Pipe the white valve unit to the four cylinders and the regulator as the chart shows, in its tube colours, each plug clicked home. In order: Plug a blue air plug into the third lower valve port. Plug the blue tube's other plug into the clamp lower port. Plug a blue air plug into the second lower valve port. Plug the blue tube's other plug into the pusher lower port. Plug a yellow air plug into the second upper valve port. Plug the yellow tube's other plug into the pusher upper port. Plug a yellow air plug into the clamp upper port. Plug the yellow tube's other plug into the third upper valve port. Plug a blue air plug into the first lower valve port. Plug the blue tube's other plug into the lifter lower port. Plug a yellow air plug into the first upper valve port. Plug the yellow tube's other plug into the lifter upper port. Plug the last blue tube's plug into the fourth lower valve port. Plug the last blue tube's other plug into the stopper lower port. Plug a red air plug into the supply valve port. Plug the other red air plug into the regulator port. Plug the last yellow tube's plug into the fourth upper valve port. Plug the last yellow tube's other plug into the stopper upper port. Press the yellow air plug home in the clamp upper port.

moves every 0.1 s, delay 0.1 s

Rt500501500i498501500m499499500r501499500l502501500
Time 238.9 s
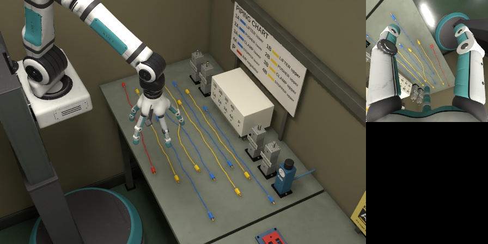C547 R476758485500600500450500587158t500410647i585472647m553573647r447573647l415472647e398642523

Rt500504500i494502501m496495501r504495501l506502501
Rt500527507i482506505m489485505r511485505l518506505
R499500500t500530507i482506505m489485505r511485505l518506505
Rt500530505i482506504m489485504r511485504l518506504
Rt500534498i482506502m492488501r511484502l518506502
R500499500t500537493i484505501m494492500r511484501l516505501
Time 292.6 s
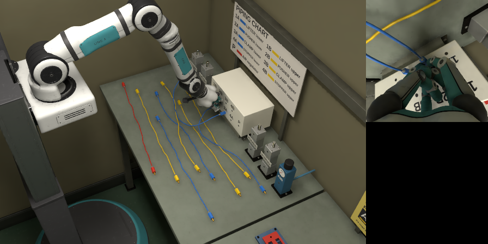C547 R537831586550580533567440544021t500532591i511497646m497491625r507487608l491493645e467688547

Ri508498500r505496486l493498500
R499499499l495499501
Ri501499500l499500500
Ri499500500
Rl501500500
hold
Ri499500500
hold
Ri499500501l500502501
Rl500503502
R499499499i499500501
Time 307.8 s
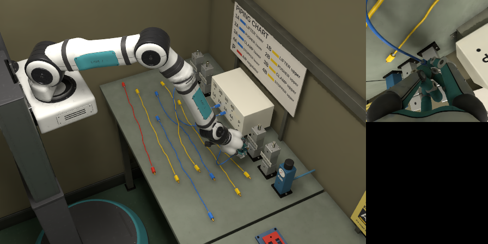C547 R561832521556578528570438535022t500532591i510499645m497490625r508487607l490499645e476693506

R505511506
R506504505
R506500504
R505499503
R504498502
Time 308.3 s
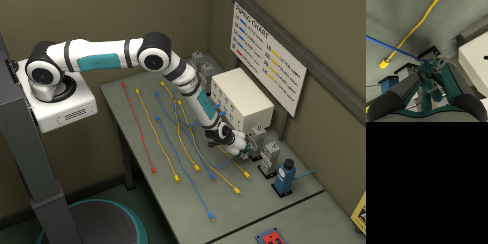C547 R564837524554580527571440536022t500532590i510499645m497490625r508487607l490499645e477699508

R504497502
R504496503
R505497503
hold
hold
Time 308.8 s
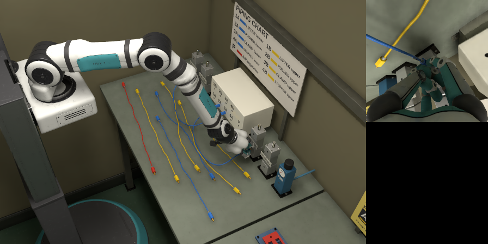C547 R566836524554580527571440536022t500532591i510496645m497490624r508486607l490496645e477700509

hold
Ri507498500l493498500
hold
Ri507498500l492498500
Ri506498501l494498501
Ri501500501l499500501
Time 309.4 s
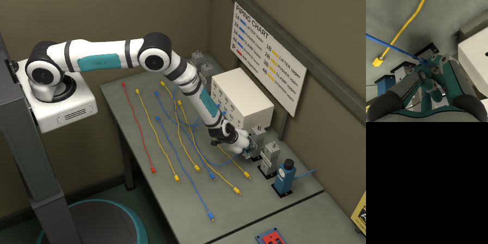C547 R566836525554580527571440536022t500532590i515495645m497490625r508487607l485495645e477700509

Ri499501501
Rl502501501
hold
Ri499500500
hold
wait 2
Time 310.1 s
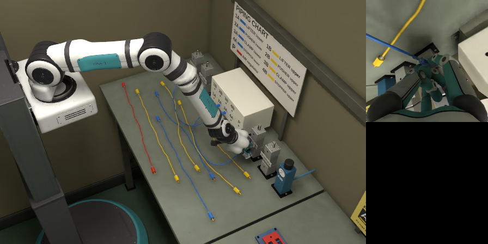C547 R566836525554580527571439536022t500532590i516495646m497490625r508487607l484495647e477700509

R495499499501500499500
R491499496502501497500
R489499495502501496500
R489500495502500495500
R490500496503500495500
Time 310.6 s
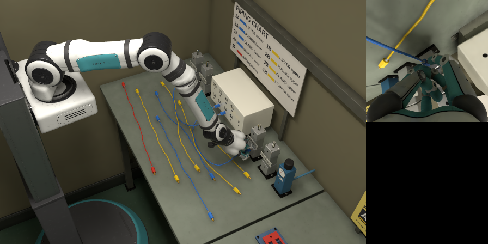C547 R563836523558577529569436534022t500532591i516495646m497490624r508486607l484495646e477699508

R490502495503501495500
R492504497502501495500
R495506498501500496500
R498505499501500498500
hold
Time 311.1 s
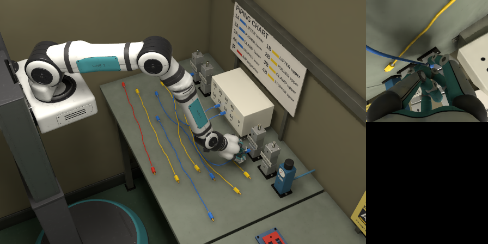C547 R560838522563571531564429531022t500532590i516495646m497490624r508487607l484495646e477701505

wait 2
Ri498501500l502501500
Ri493503499l507503499
Ri493503499l507503499
Ri493502499l507502499
Ri497501501l503501501
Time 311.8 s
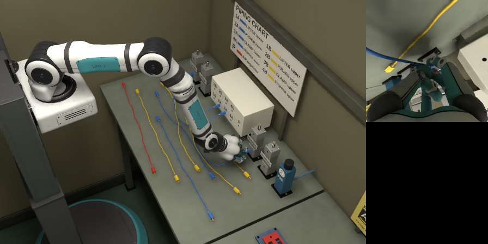C547 R560838521564571531564429531022t500532591i510497646m497490624r508486607l490497646e477702505

Rl502500501
hold
hold
hold
hold
R504498503
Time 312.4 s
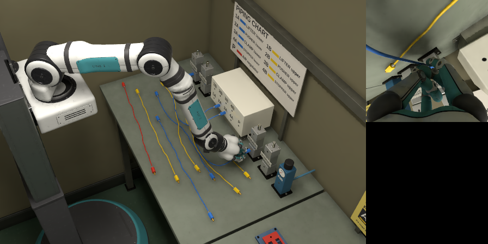C547 R560838521564571531564429531022t500532591i509497648m497490624r508486607l491497648e477702505

R509498505
R509498505i498501499l501501499
R509496505i497504498l502505498
R511497505i497508497l502509497
R512496505i496513496l503514495
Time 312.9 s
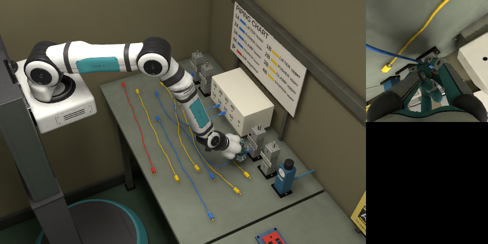C547 R562838523563571531564430531022t500532590i508493647m497490624r508487607l491492648e477702506

R512495505i495515495l505515495
R513494506i493515495l508515494
R511495505i493515495l506515495
R511493505
R508495503
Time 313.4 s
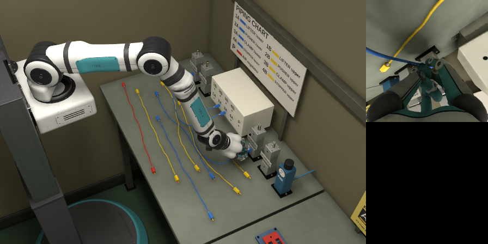C547 R562838523562572530565431531023t500532591i508496647m497490624r508486607l491496647e477702507

R505496501
R504496501
hold
R506495502
Ri501496499l504496499
Ri507496501l494495501
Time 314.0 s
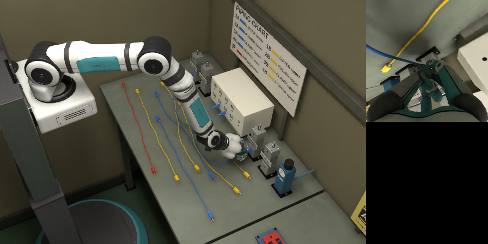C547 R562838523563572531565430531022t500532590i507500647m497490624r508487607l490500647e477702506

Ri507497501l493496501
Ri509503500l491504500
Ri511508500l489508500
Ri511510499l496504499
Ri503502500l501499500
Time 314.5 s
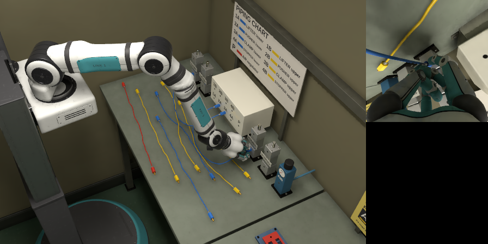C547 R564837523564571531564429531022t500532591i517498647m497490624r508486607l482499647e477702507

Ri497496500l504496500
Ri494494500l504496500
Ri495496500
Ri497498500
Ri499499500
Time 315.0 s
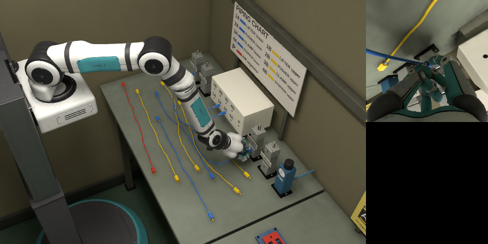C547 R564837523564571531564429531022t500532591i517496647m497490624r508486607l484496647e477702506

hold
Ri500499500
R498498500
R491492500m491494486
R483485502
R474481511500496500500
R467482520500492500500
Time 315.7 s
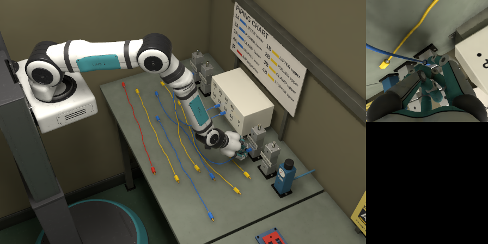C547 R560834523564571531564429531022t500532590i516495647m497490624r508486607l484495647e477698507

R467485525500487499500
R471488526500483500500
R474491525500481500500
R476493525501481500500
R477495526501481500500
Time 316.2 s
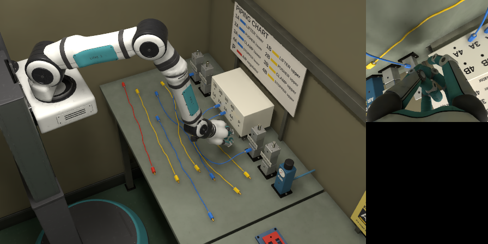C547 R544827536555571545554429545023t500532591i516495647m497490624r508486607l485495647e474687509

R477495526500480500500
R477496527500480500500
R478497527501481500500
R479498528501481500500
R479498528501481500500
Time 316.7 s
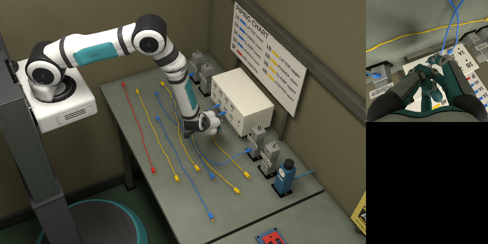C547 R532825551536570561535429561022t500532590i516495647m497490624r508486607l485495647e474686512

R478498528500481500500
R478499527500481500500
R479500528500481500500
R480501528501481500500
R480501529501481501500
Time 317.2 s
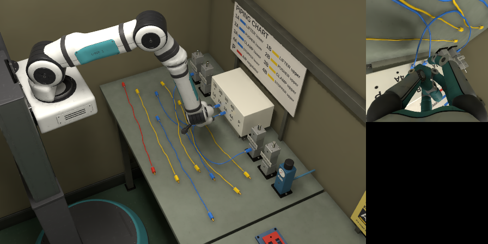C547 R521825566513570570512429569023t500532591i516495647m497490624r508486607l485495647e474687519

R480502529500481500500
R479503529500481500500
R479504529501481500500
R478506531501482500500
R477508534500483500500
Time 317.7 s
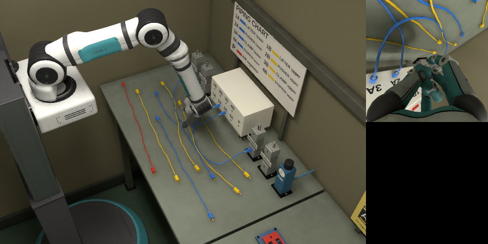C547 R509827582488570571488428569023t500532591i516495647m497490624r508486607l485495647e474691528

R475512535500488500500
R476515533500494500500
R482517524
R490516514
R495510504
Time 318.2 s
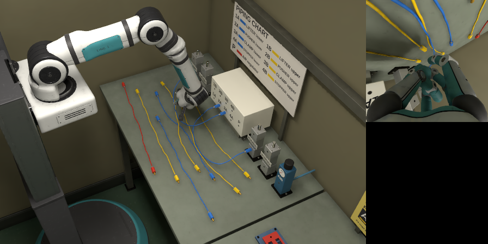C547 R497834599475570567476428566022t500532590i516495647m497490624r508486607l485495647e472698541

R498503500
hold
hold
hold
R499502506501501500500
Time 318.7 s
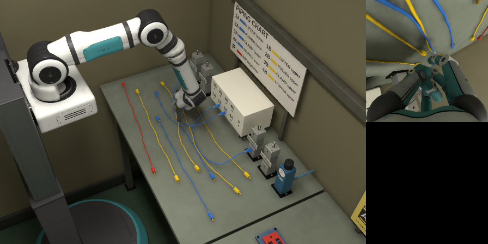C547 R496837600476570567476428566023t500532591i516495647m497490624r508486607l485495647e472701543

R497506512
R496512513500502500500
R497517509500503500500
R498516505
R499512501
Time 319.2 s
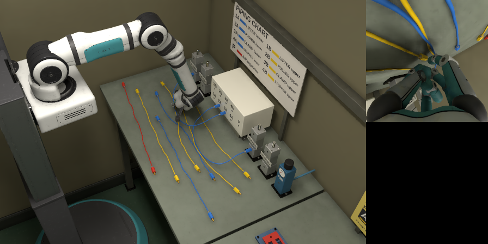C547 R495843605478569568478428566022t500532590i516495647m497490624r508486607l485495647e471705546

R500506499500500500500
hold
hold
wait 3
R500499498
hold
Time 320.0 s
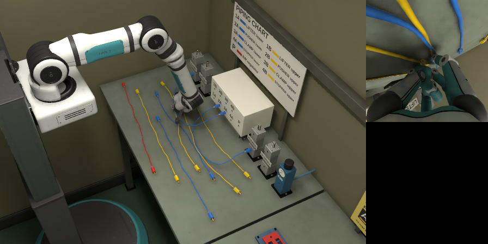C547 R495846606477569568478428566022t500532590i516495647m497490624r508486607l485495647e471709546

hold
hold
Ri487504494l513504493
hold
Ri488504494l513504494
Ri487503492l513502493
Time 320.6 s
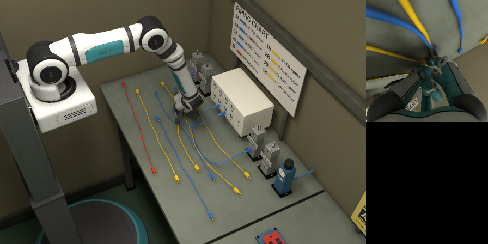C547 R495846605477569568478428566023t500532591i510498645m497490624r508486607l490498644e471709546

Ri486502492
hold
hold
hold
hold
R502492494
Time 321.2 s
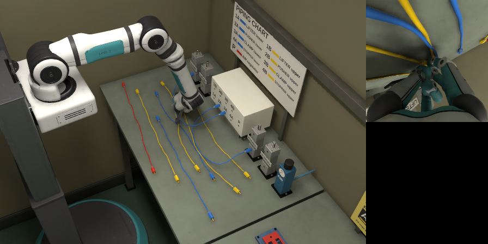C547 R495846605477569568478428566023t500532590i510499645m497490624r508486607l490499645e471709546

R504484488500501500500
R506478483500506500500
R507477481500511500500
R507479483499515500500
R506482487499517500500
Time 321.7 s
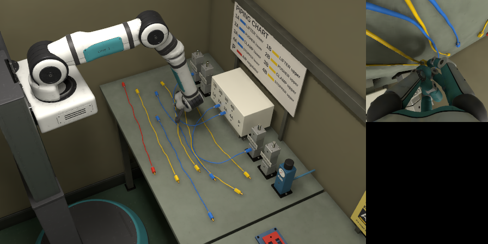C547 R498838599483569570484428568023t500532591i510499645m497490624r508486607l490499645e472700542

R506484488499518500500
R506485488499519500500
R506485488499519500500
R507485489499518500500
R508485489499518500500
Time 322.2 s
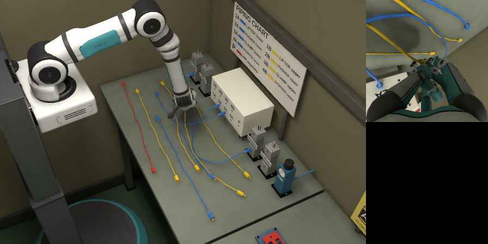C547 R502830593507571570508429570023t500532590i510499645m497490624r508486607l490499645e470688539

R508485489499518500500
R508485489498518500500
R508486490499518500500
R509486490499519500500
R510486490499519501500
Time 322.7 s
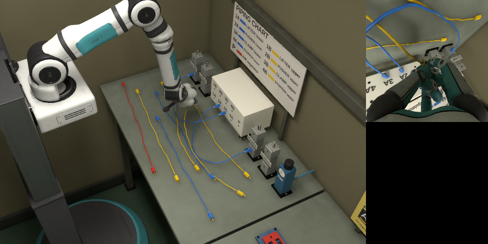C547 R508822587529572563531431566023t500532590i510499645m497490624r508486607l490499645e466678539

R511486491499518501500
R511487491499518501500
R512486491499519500500
R512486492499519500500
R513488493499519501500
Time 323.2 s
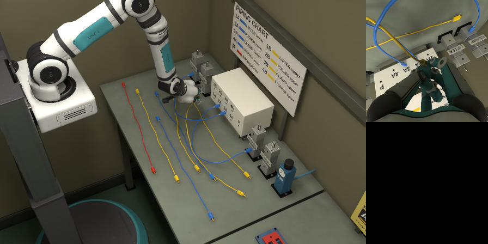C547 R514816582547574548552433552023t500532591i510499645m497490624r508486607l490499645e461671542

R515488494499518501500
R520488495499517501500
R525489496499514500500
R525493500500509500500
R522498503
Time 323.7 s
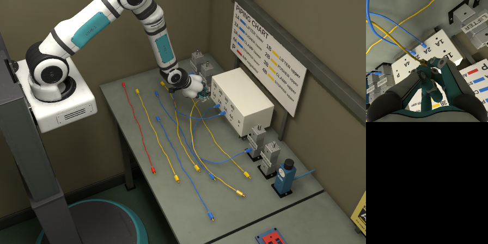C547 R525810579558575531567434535023t500532590i510499645m497490624r508486607l490499645e457667545

R513500502
R504499500
hold
hold
hold
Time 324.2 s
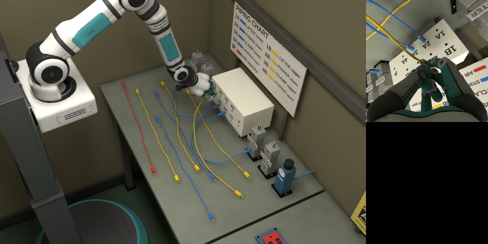C547 R531809580559575529568434532023t500532591i510499645m497490624r508486607l490499645e458668545

hold
R501506503498500502500
R502512506497500504500
R503516508498500504500
R504516507499500504500
